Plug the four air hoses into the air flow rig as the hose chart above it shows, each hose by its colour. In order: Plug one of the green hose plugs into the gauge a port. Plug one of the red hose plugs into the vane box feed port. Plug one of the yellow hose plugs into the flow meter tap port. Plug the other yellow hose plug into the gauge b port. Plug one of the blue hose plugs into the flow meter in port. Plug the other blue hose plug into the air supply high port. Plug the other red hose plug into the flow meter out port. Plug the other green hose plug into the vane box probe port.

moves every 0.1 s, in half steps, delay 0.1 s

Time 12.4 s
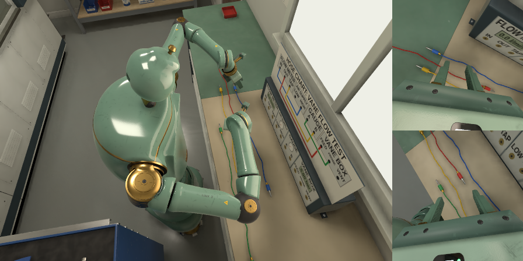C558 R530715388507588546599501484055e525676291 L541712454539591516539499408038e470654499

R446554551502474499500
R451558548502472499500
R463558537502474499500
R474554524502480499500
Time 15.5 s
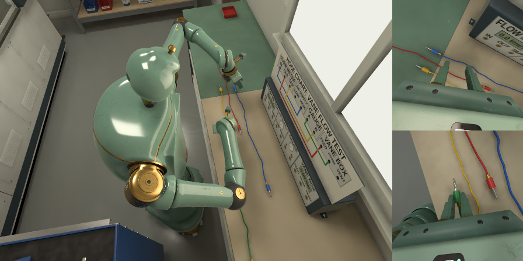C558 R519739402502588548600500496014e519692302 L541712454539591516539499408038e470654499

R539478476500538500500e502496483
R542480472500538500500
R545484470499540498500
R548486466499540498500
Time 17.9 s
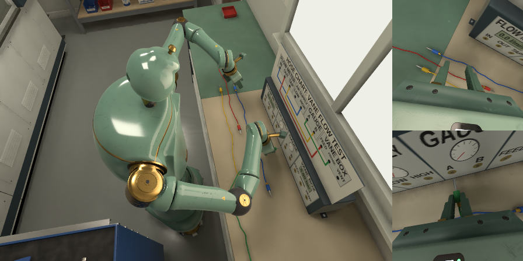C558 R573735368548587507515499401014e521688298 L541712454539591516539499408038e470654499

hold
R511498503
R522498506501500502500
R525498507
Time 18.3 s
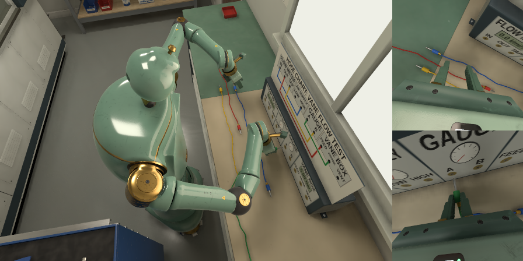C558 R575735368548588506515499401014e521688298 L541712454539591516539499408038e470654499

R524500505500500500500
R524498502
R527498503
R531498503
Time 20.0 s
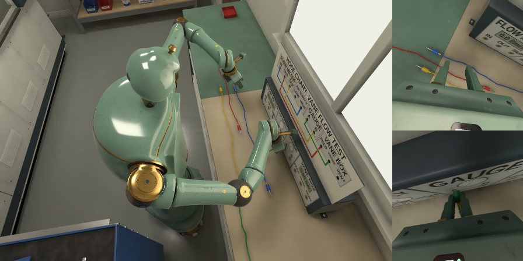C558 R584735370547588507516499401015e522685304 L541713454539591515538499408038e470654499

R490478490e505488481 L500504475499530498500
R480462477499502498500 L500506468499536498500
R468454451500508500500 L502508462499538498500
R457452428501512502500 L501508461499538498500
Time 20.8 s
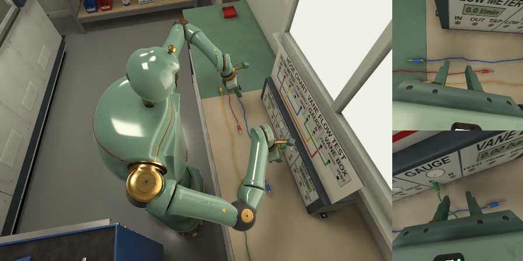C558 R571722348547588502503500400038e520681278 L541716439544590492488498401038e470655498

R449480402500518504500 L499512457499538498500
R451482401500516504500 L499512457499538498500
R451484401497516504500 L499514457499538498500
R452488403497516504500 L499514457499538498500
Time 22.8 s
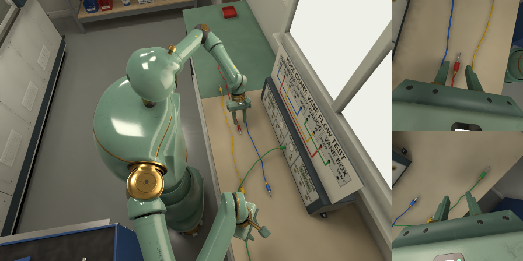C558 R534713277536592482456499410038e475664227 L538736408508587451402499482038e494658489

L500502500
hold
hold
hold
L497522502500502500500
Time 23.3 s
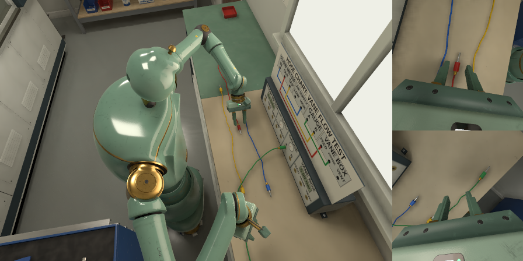C558 R534713277536592482457499410038e475664227 L538737408508587451402499482038e495659489

L497542502500504500500
L498542501
L499530503e511506491
L498514501e509500492
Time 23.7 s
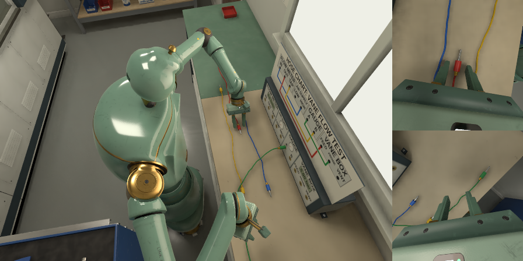C558 R534713277536592482457499410038e475664227 L538745408507587451401499484038e497662487

L500502500e502500499
hold
hold
hold
hold
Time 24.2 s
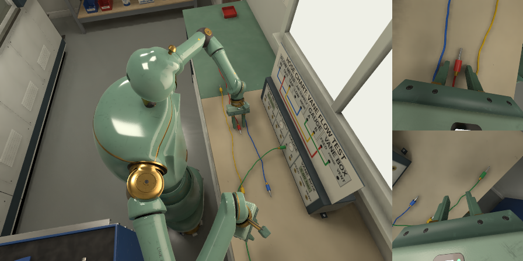C558 R534713277536592482457499410038e475664227 L538745408507587451401499484038e497662487

L500500500500500500462
hold
hold
hold
L501490497500498500500
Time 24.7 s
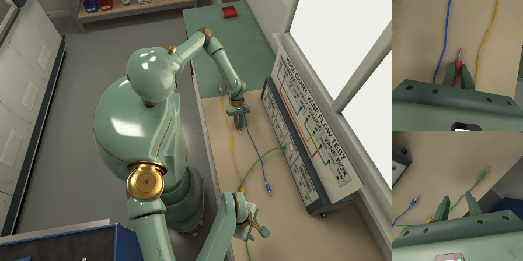C558 R534713277536592482457499410038e475664227 L538745408507587451401499484014e497662487

L502474492500492500500
L507466484500484500500
L513468474500472500500
L519472464500464500500
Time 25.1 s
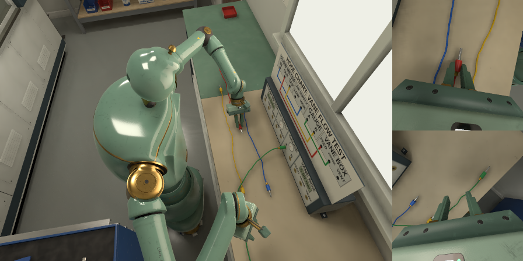C558 R534713277536592482457499410038e475664227 L539741406510587451402499478014e497660487

L522474458500462500500
L523476451500462500500
L524480445500462500500
L527482441500462500500
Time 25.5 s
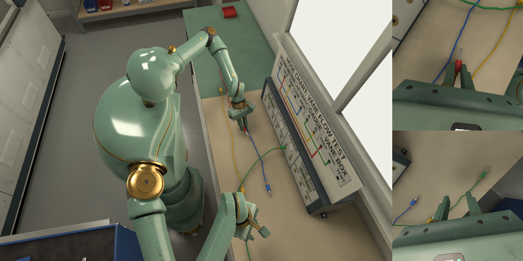C558 R534713277536592482457499410038e475664227 L544735396524587457414499450014e506659480

L529484438499462498500
L532486434499460498500
L533486429500460500500
L535488428500462500500e559498414
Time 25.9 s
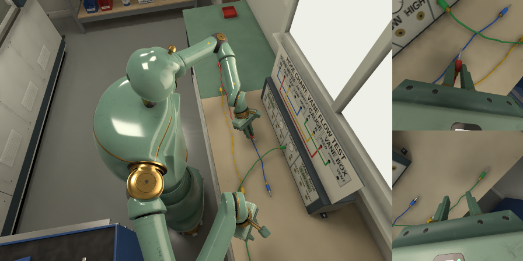C558 R534713277536592482456499410038e475664227 L550733384534587464428500430014e515660471

L535492428500462500500e554496408
L534494430500462500500
L534494430499462498500
L534496430499462498500
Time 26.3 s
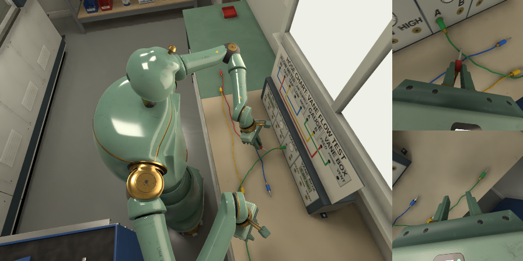C558 R534713277536592482456499410038e475664227 L558731368543587476451500413014e526660451

L533498433500462500500
L534500437500460500500
L531502441499462498500
L531504448499462498500
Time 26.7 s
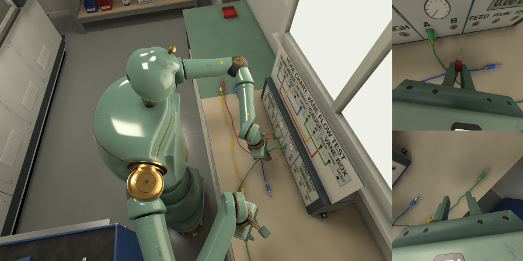C558 R534713277536592482456499410038e475664227 L567731352549587491481500402014e532662424

L531506453500462500500
L530506460500466500500
L527508466499472498500
L525510475499482498500
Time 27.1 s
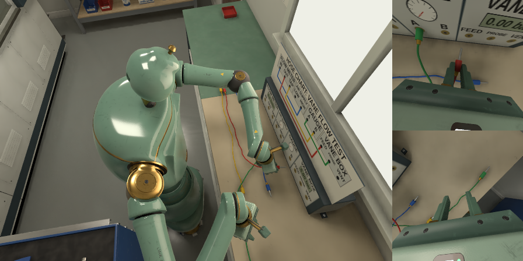C558 R534713277536592482456499410038e475664227 L574732342549587504508500400014e530664407

R498498501 L524512482498492501500
L520512491
L511508499
L505502502
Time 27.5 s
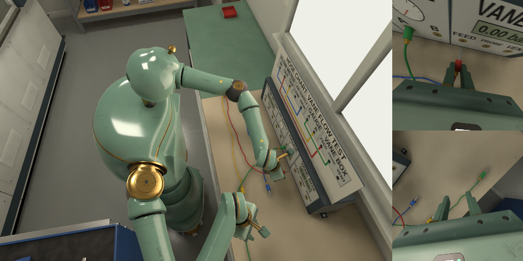C558 R534713277536592482457499410038e475664227 L578735339549587506514499401014e528667402

hold
hold
hold
L509498504
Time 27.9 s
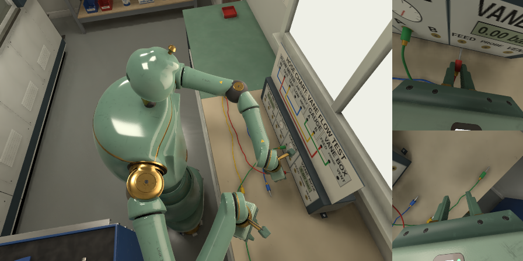C558 R534713277536592482457499410038e475664227 L579735339549587506514499401014e529667402

L518496508
L523498508
L525498507
L527498503
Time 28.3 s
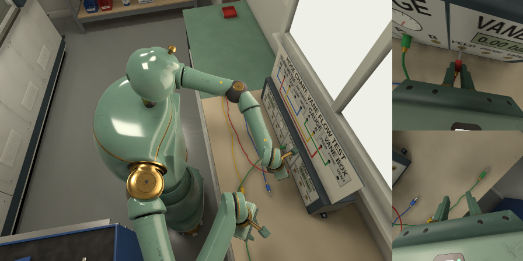C558 R534713277536592482457499410038e475664227 L583735340549587506513499401014e528667402

L531498506
L531498506501498497500
L533498506
L534498508
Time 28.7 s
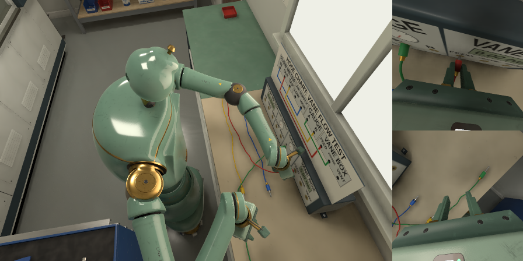C558 R534713277536591482456500410038e475664227 L587735340548588506514499401014e528668400

L532498507
hold
L512498505
L504498503e503490505
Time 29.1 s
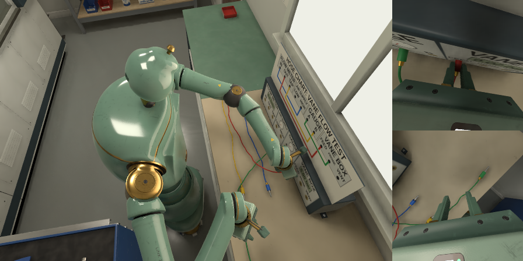C558 R534713277536591482457500410038e475664227 L590735341548588506514499401014e527669398

L497498502
hold
L497498502
hold
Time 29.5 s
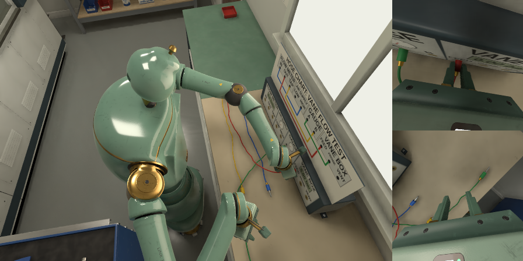C558 R535713277536592482457499410038e475664227 L590735341549587506514499401014e528668399

hold
R499500503499492498500 L497498502500500500524
R499500507499482498500 L495494503
R500500516502472499500 L487476510
R501502527502464499500 L478460522
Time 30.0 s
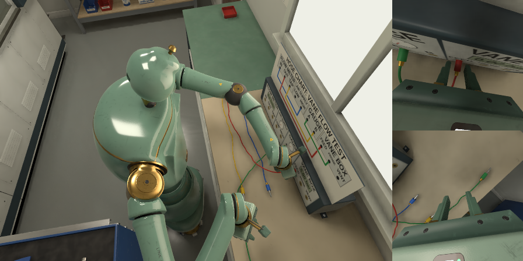C558 R535713277538591484462499407038e474664227 L589734341549587506514499401038e528668400

R501502538501462497500 L464452550501496502500
R500502548501462497500 L449452577499492503500
R500504557501462497500 L444458591499492503500e511448602
R501506566502462499500 L444466596500492504500
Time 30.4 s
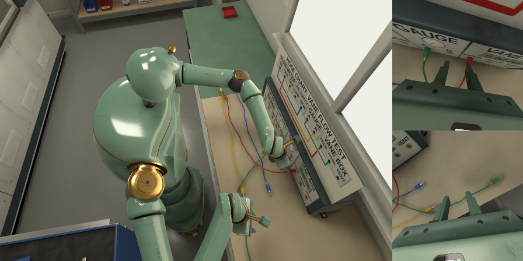C558 R535714286542591497492500400038e475666228 L581724353549587507517498401038e532657419

R502508572502462499500 L443472599500490504500
R502508577501462497500 L445476602500490504500
R500508585501462497500 L445480602500492504500
R498508591502462499500 L444482605500492504500
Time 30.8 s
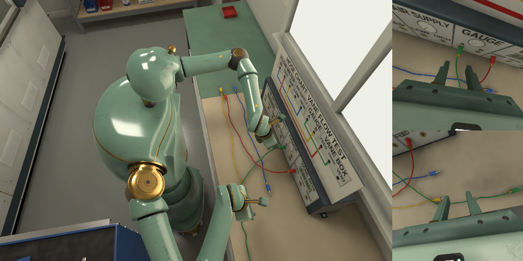C558 R536715299542590508517501401038e481670231 L571719371547588509522498402038e531651436

R500510594502462499500e560524542 L443484603500490504500
R501510596503462498500 L443486603500490504500
R502508598503462496500 L445490602501492506500
R500508598501462497500 L445490602502492503500
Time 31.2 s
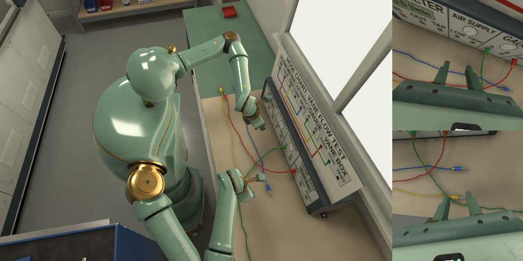C558 R537718319539590521544502410038e494675240 L559715393545589511528498404038e523646457

R498508598501462497500 L443490603502490503500
R497508596502462499500 L445490602500490504500
R497510593502462499500 L451492592500490504500
R498508591503462496500 L458494576500490504500
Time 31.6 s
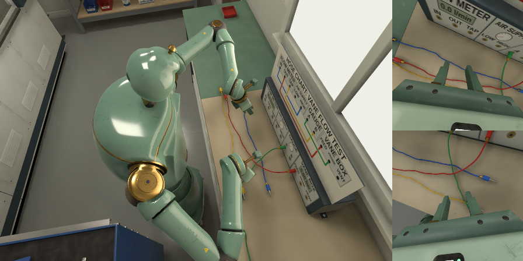C558 R537720343531589533570501429038e509682257 L547713417542590513534498406038e505646480

R499508588503460496500 L469496559500492504500
R499508583502462499500 L478498542502494503500
R499508576502462499500 L488500523501496502500
R498508570503462498500
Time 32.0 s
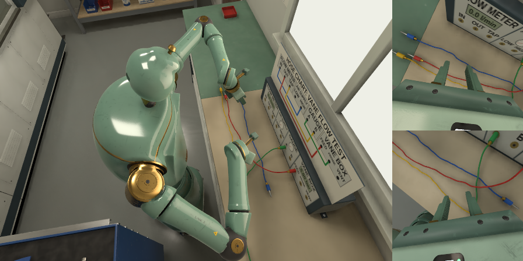C558 R537722360523589540586501449038e514685267 L541712428539591515538499408038e496647487

R498508561503462498500
R496506555501462497500
R496504541501466497500
R496502530502474499500
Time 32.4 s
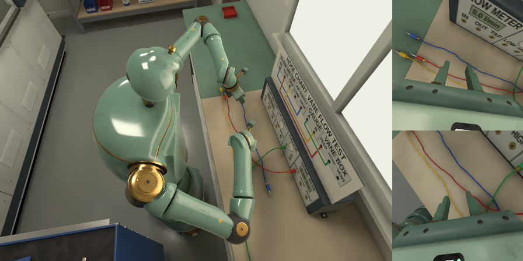C558 R537724374512588546597500475038e518687278 L541712429539591516539499408038e495648488

R497502523502482499500
R497500520502488499500
R500500512
R499500503500498500500
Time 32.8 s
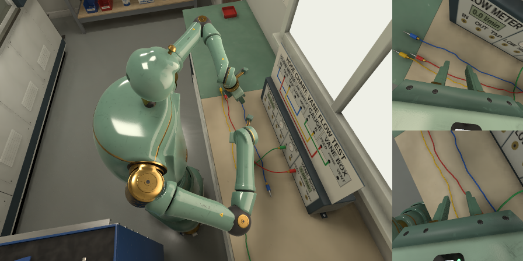C558 R537725380505588548600499490038e519688283 L541712429539591516539499408038e495648488

hold
hold
R500498500
B500504501
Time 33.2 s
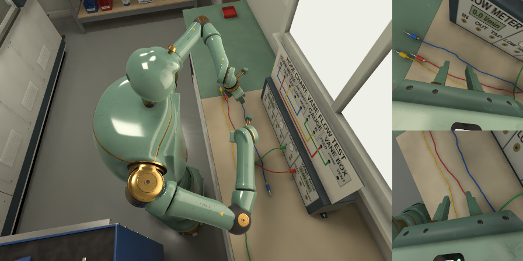C558 R537725380505588548600499491038e519688284 L541712429539591516539499408038e495648488

B499510503
B498518506
L497500504 B498525509
B497532510
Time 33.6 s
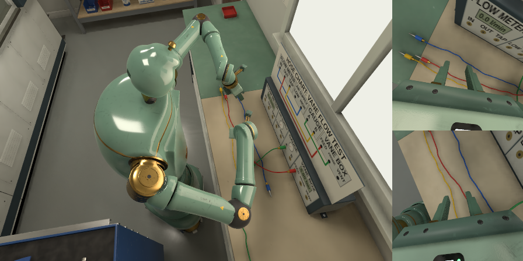C558 R537725387504588548600499493038e519688288 L540712436539591516540499409038e494648492

B496537512
B496542514
B495547515
B495551516
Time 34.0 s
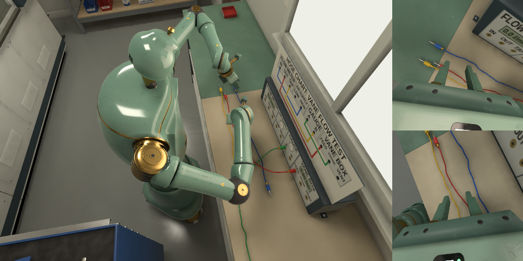C558 R534725407502588548600499496038e521688307 L536712456538591518544499410038e488648510

B495553517
B494553517
B494553517
B495552517
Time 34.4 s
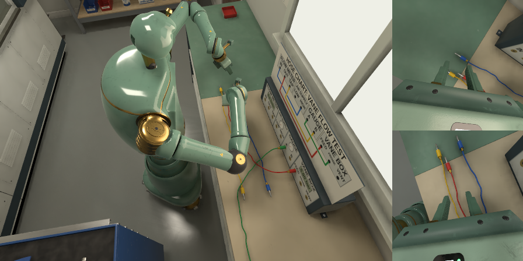C558 R530725435500588548600499501038e522688334 L529712484537591519548499412038e479648535

B495550516
B495546515
B496542514
B496537512
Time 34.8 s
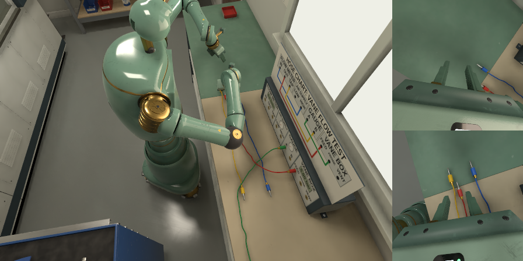C558 R525725461498588548600499506038e521688359 L521712510536591521552499415038e469648558

B497531510
B498524508
B498517505
B499509503
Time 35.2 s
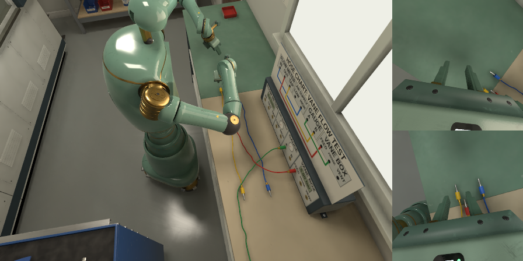C558 R521725476496588548600499509038e520688376 L516712524536591522555499416038e462648573

hold
hold
hold
hold
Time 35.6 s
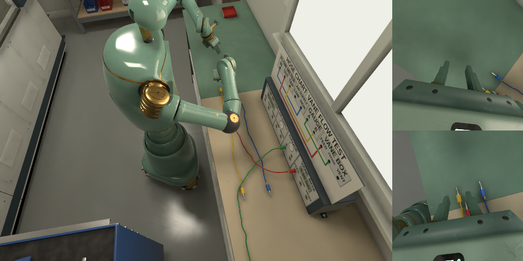C558 R521725477496588548600499509038e520688379 L516712526536591522555499416038e460648575

hold
hold
hold
R499516498
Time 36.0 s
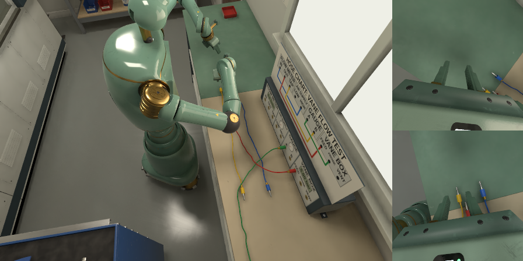C558 R521725477496588548600499509038e520688379 L516712526536591522555499416038e460648575

R500534496500502500500
R501546493
R501546493
R498538497
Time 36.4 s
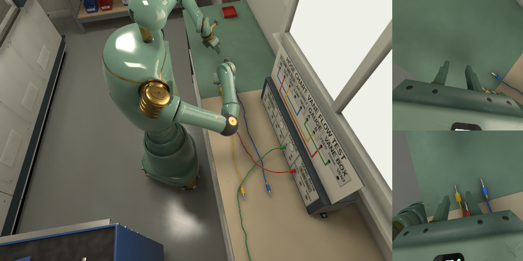C558 R521732476496588548600500508038e518691377 L516712526536591522555499416038e460648575

R499526498
R500514500500502500500
hold
hold
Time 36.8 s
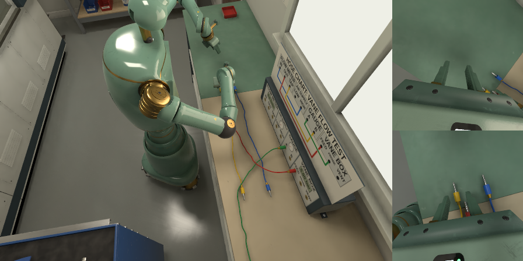C558 R521737476497588548600500508038e516695377 L516712526536591522555499416038e460648575

hold
hold
hold
R497498499
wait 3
R496522500500496500500
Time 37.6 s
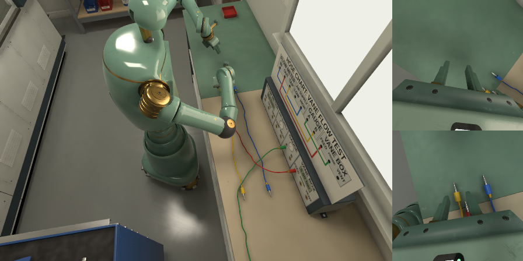C558 R521737476497588548600499508038e516695377 L516712526536591522555499416038e460648575

R492544502502492499500
R492544502
R496530500
R497514499
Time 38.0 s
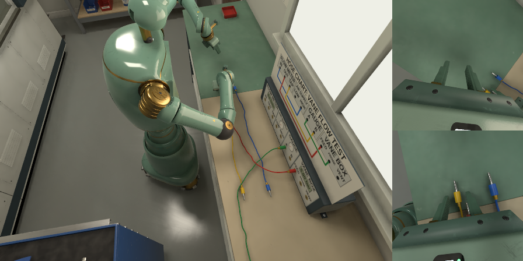C558 R520744476495587548599499511038e514699377 L516712526536591522555499416038e460648575

hold
hold
R500500500
R500500500500500500462
hold
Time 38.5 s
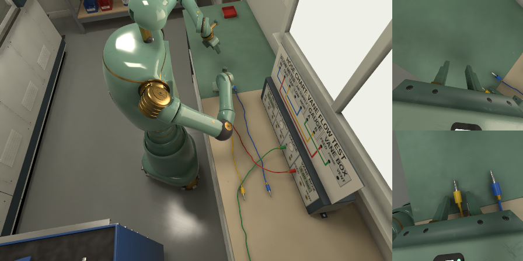C558 R520746476495587549599499511038e513700377 L516712526536591522555499416038e460648575

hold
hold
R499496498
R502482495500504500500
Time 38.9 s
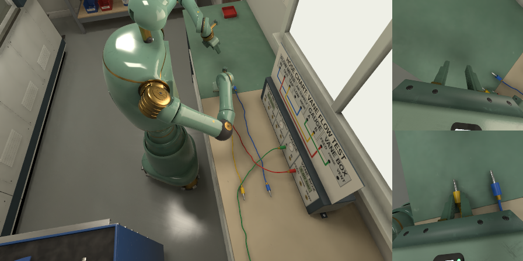C558 R519746476495587549599499511014e513700377 L516712526536591522555499416038e460648575

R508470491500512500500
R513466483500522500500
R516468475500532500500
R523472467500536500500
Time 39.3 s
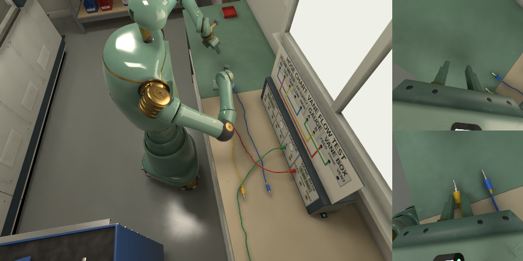C558 R522739472503587549600499495016e515697373 L516712526536591522555499416038e460648575

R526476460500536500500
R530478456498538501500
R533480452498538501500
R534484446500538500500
